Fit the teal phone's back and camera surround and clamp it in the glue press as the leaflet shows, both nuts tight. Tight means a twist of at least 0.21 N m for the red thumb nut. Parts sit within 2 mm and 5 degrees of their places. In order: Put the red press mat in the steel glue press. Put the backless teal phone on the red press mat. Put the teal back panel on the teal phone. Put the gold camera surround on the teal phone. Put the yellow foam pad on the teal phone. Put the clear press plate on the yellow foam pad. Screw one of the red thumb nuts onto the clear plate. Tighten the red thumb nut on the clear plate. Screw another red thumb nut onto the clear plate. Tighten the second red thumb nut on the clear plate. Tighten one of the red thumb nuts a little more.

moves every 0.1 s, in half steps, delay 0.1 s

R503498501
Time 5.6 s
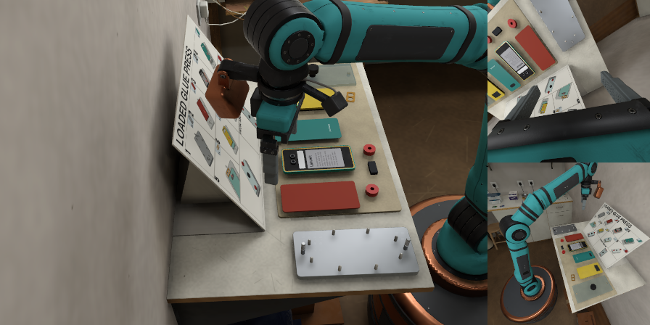C546 R510641390500600500469500405110

E509505
E531518
E554531
E563536
E549528
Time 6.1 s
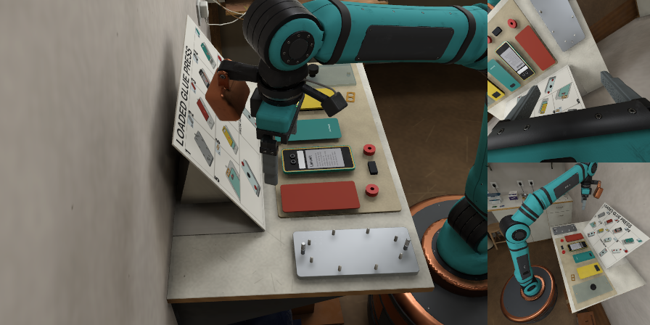C546 R510641390500600500469500405110

hold
hold
hold
hold
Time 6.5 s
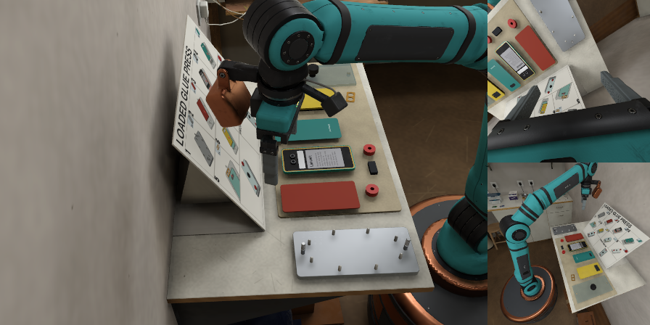C546 R510641390500600500469500405110

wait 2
R509512516500496500496
R516532531500490500488
R527560553500482500500
R536580568498474502492
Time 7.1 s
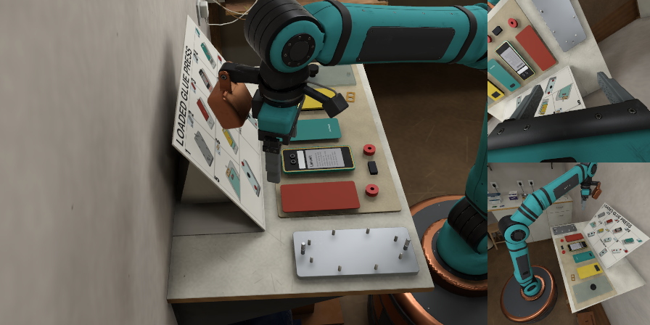C546 R511644392501600500471500404098

R544594578500470502500
R550600579500470502500
R554602577500472500500
R554604575500474500500
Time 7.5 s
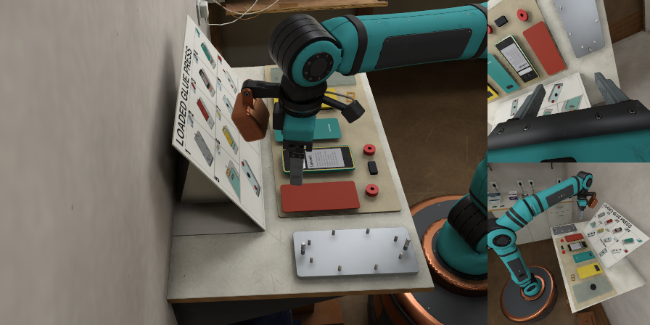C546 R520660402500600500487500401090

R554606567500478500500
R551604557500480500503
R538596542
R527584527500492502500
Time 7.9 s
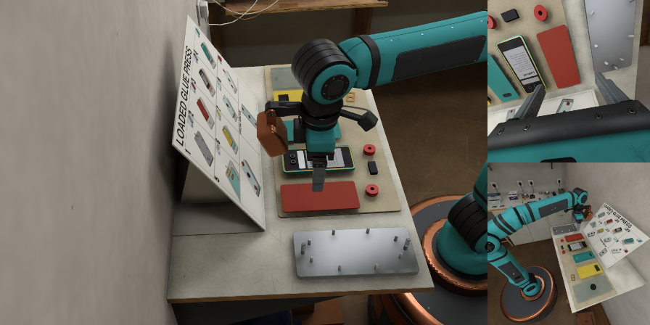C546 R529678412500600500500500400093

R513564513500496502495
R508544506
R504528502
R502518500
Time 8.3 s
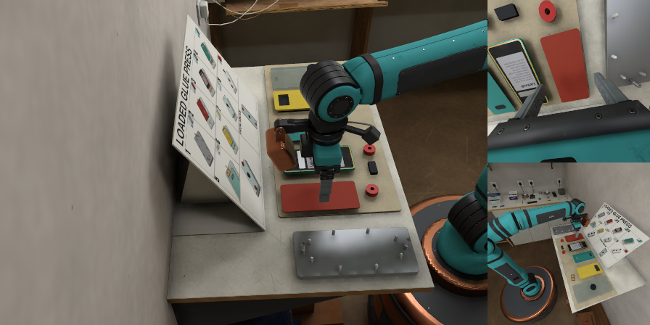C546 R531688415500600500503500400088

R502508500
hold
hold
hold
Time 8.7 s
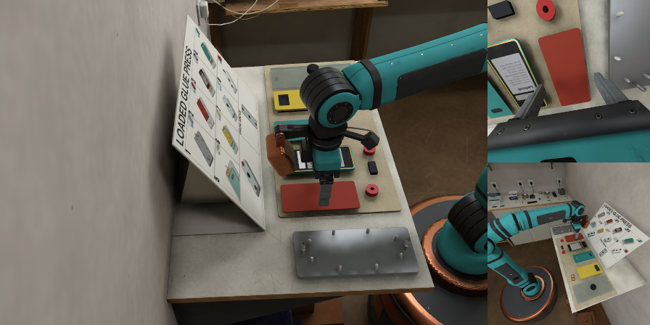C546 R531690415500600500503500400088

hold
hold
R504496502
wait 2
R504514502500500500497
R502530500500500500494
R502540500
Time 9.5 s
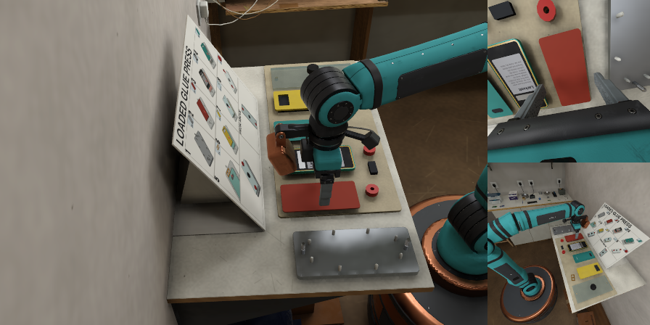C546 R532691415500600500503500400082

R502536500
R504526500
R504518502
R502512502
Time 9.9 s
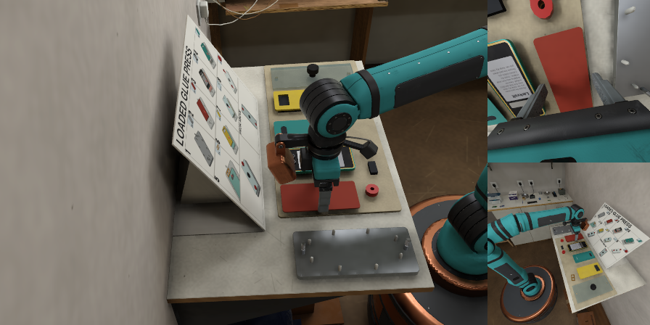C546 R532697415500600500503500400082

R502506502
hold
R502500500
R502498500500500500494
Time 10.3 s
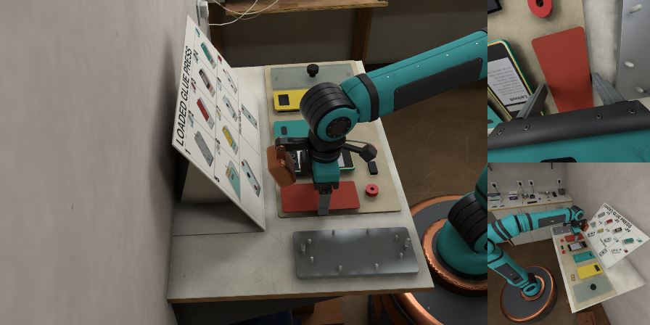C546 R532699415500600500503500400082

hold
hold
hold
R502498500500500500495
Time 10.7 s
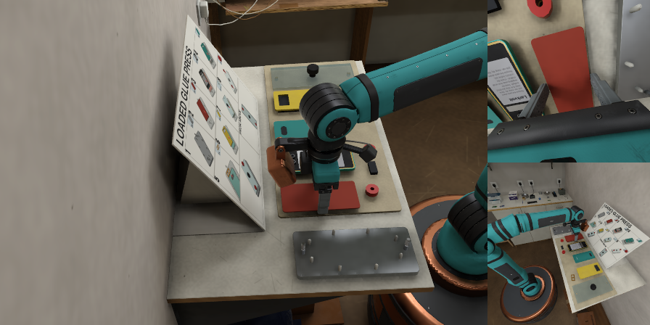C546 R532699415500600500503500400076

hold
hold
hold
R504484502500500500495
R504470502
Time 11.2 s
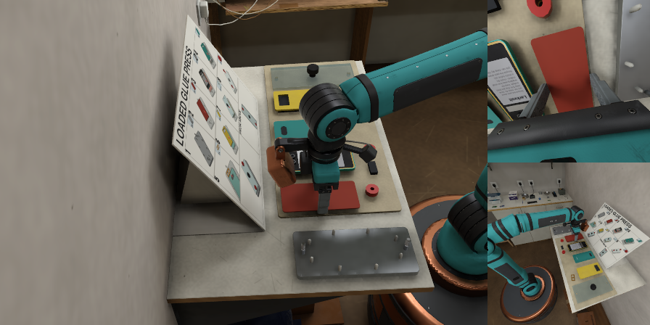C546 R532699415500600500503500400074

R504454502
R502446502
R502452500
R502462500
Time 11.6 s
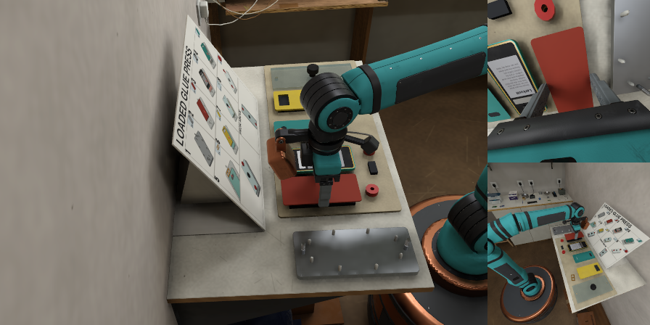C546 R532691415500600500503500400074

R502478500
hold
R502494502
hold
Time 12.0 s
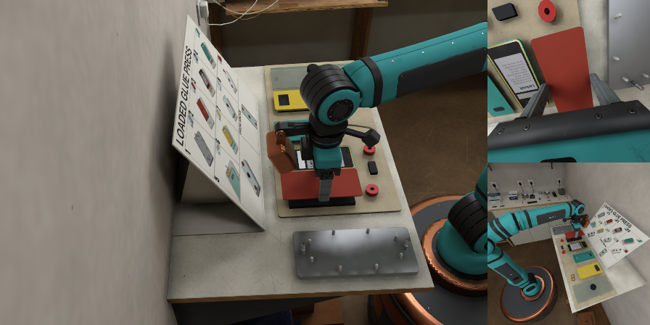C546 R532689415500600500503500400074

hold
R509496478
R518494453500502500500
R528494414
R534494390
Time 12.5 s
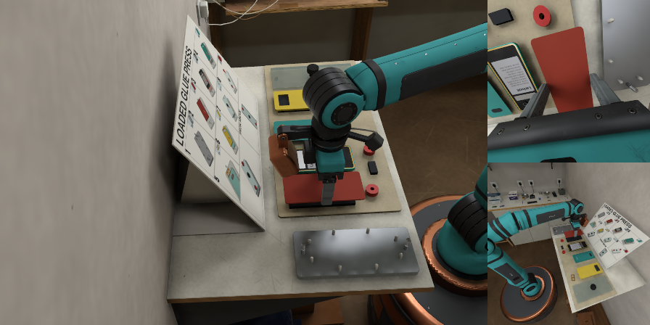C546 R534688409500600500502500400074

R539496372498502500500
R541500370498502500500
R538506382
R533514404498500500500
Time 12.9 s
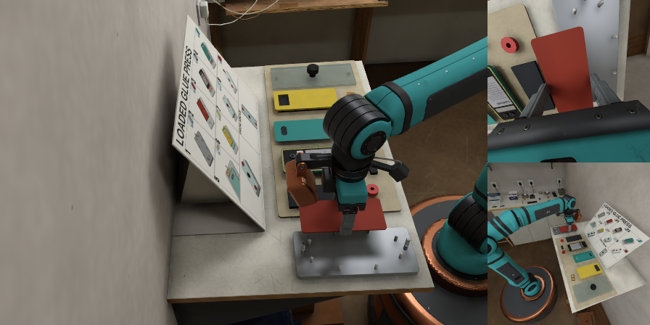C546 R541688389500600501501501400074

R523520437
R516524465
R507520486
R504516494
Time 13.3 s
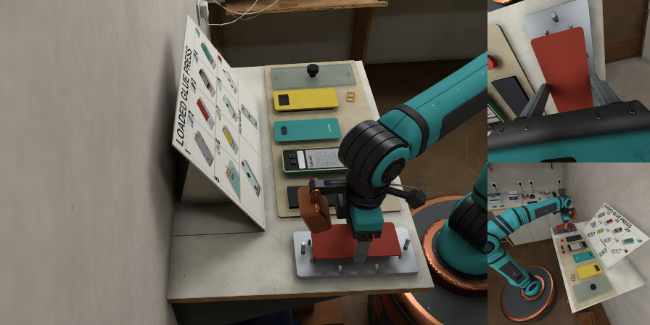C546 R545692381500600500501500400074

hold
hold
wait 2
R504502502
R504508502
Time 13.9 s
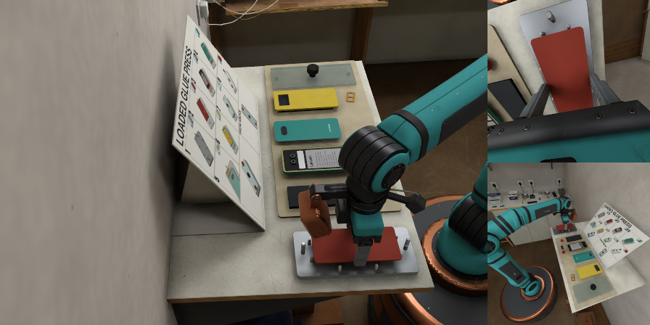C546 R545694380500600500501500400074

R504514502
R502518502
R502518502
R502514502
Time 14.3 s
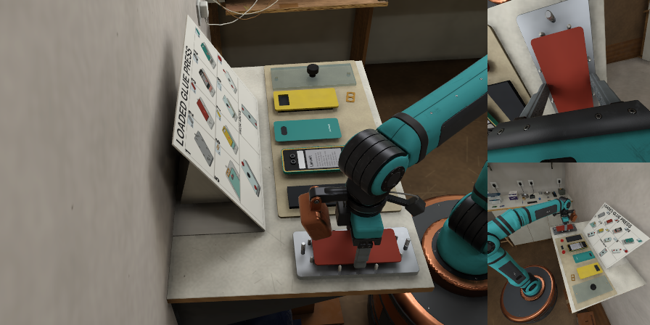C546 R545696380500600500501500400074

R504510502
R504506502500500500514
R502502500500500500509
R502500500
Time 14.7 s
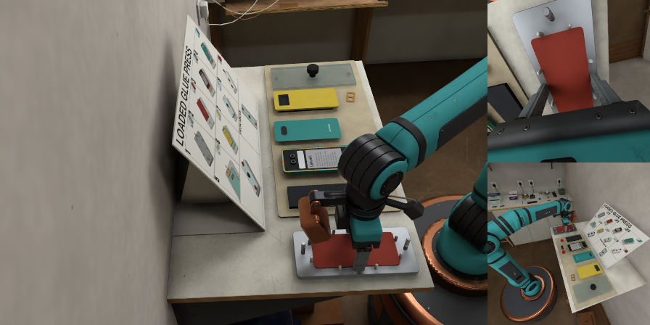C546 R545698380500600500501500400088

hold
hold
hold
R502478502
R502460504
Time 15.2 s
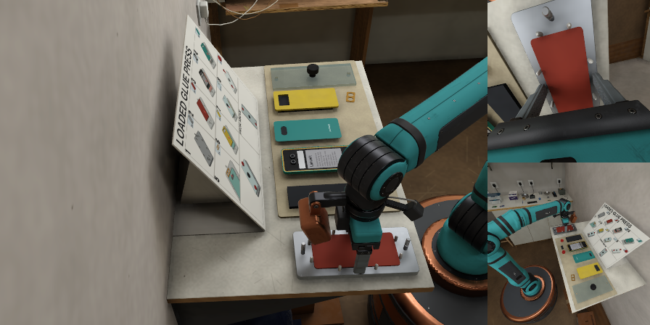C546 R545699380500600500501500400083

R501444512
R499442528500500500504
R495450556500498500500
R493462587
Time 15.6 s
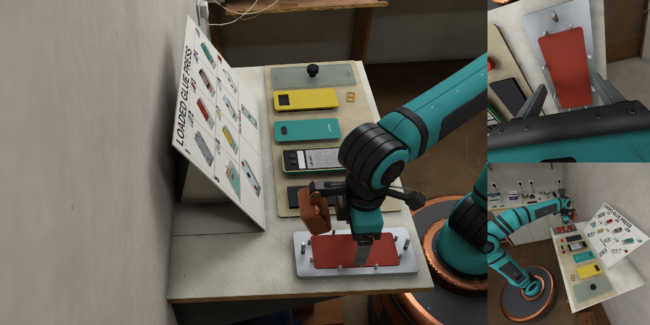C546 R544691383500600500501500400087

R490476613500496502500
R489486627
R489492633502496500500
R489494635502496500500
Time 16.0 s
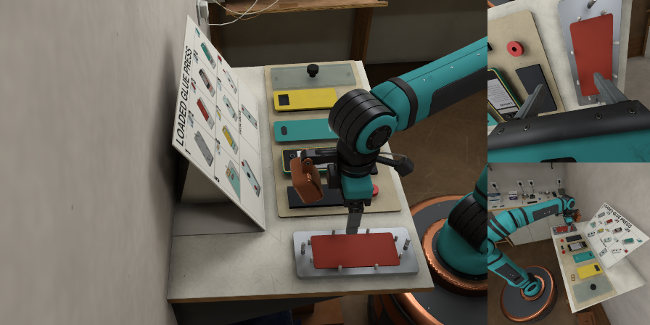C546 R541687400500600499503499400087

R489496637
R489496637
R491496635502502500500
R493496627
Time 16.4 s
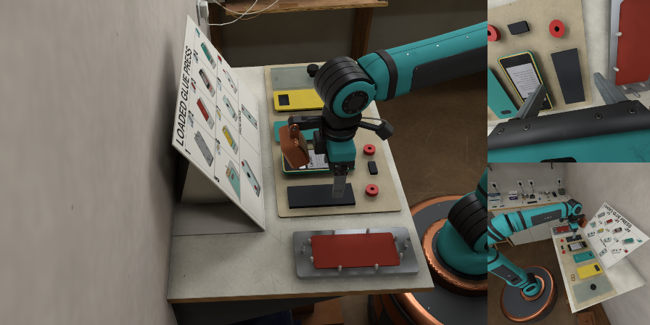C546 R537686422500600499505499400087

R494498608502504502500
R495504586
R497512556
R498518532
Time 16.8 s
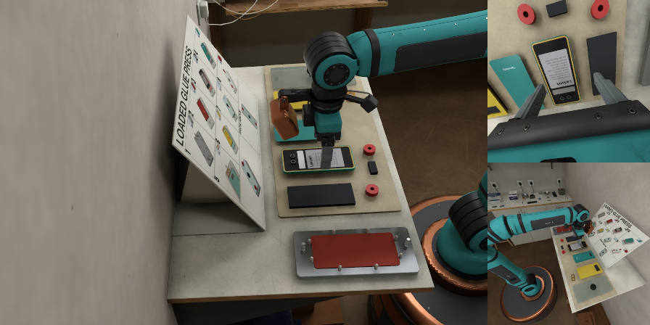C546 R534687439500600499503499400087

R501516514
R502512504
R502506500
R502504500
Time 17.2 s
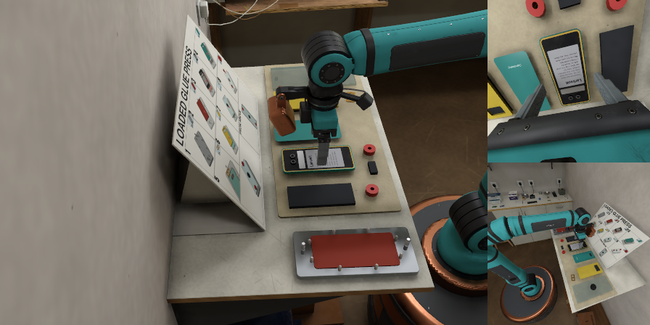C546 R533690441500600500503500400087

hold
hold
hold
R502514500500500500497
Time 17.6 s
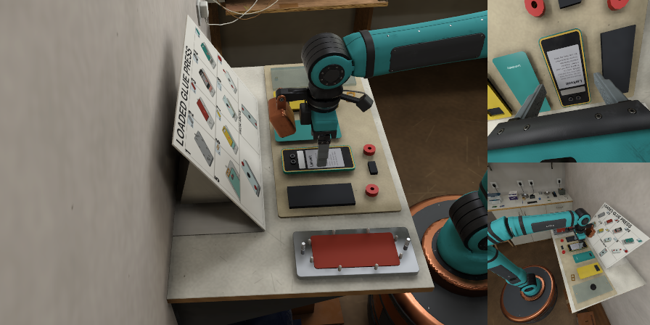C546 R533690441500600500503500400087

R502530500500500500505
R502540500
R502538500
R502528500
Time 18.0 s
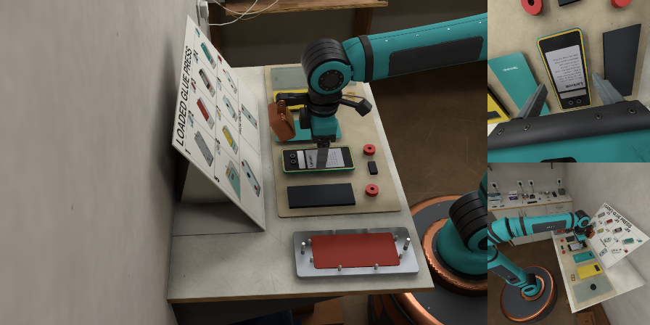C546 R533695441500600500503500400082

R502520500
R502512500
hold
R502502500
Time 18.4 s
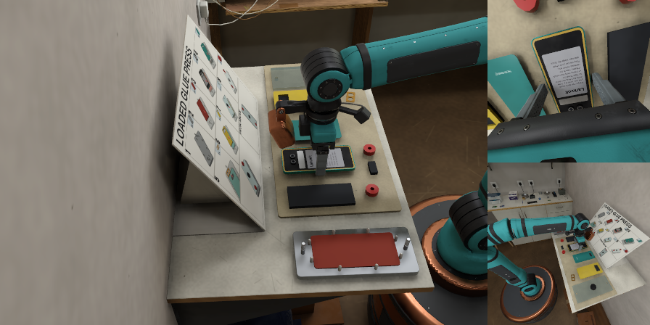C546 R533699441500600500503500400082

hold
R502500500500500500494
R502498500
hold
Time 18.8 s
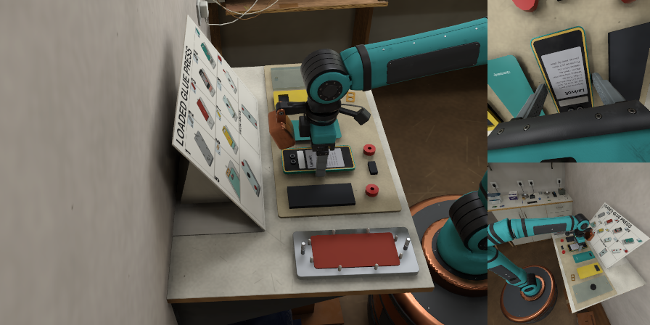C546 R533699441500600500503500400076

hold
R502498500500500500494
hold
hold
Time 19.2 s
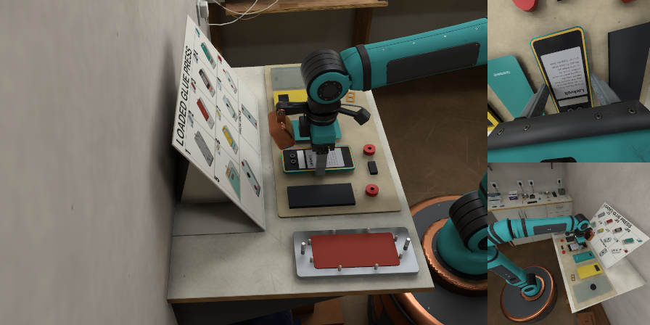C546 R533699441500600500503500400075

hold
R502498500500500500493
R502498500500500500504
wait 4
R502484500
R502470500
R502454500
R504446500
R502450500
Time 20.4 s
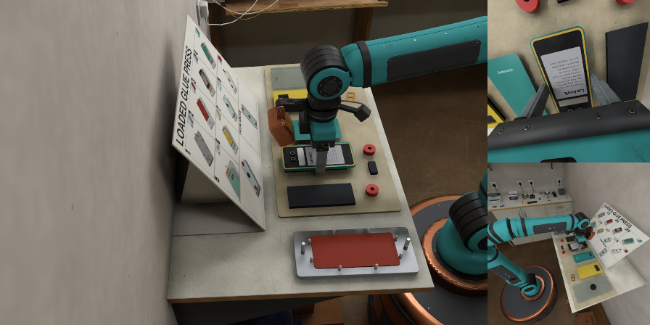C546 R533695441500600500503500400075

R504460500
R502476500
hold
hold
